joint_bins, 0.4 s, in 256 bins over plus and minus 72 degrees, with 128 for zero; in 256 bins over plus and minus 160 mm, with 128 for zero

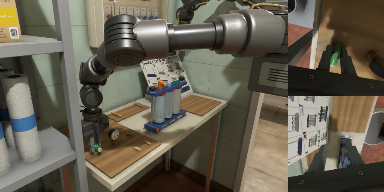R joints 124 15 -126 87 -65 34 53, 579 -178 313, 0 0 -100, -96 -29 0, 41. L joints 89 46 -124 71 -57 10 -63, 554 482 30, 0 0 -100, -2 -100 0, 19. Torso joints 759. Base. Camera -16 883 481, 60 -73 -34, -77 -64 1

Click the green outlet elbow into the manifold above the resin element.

128 128 128 128 128 128 128 96 140 136 132 150 116 122 138 22 128 128 128 128
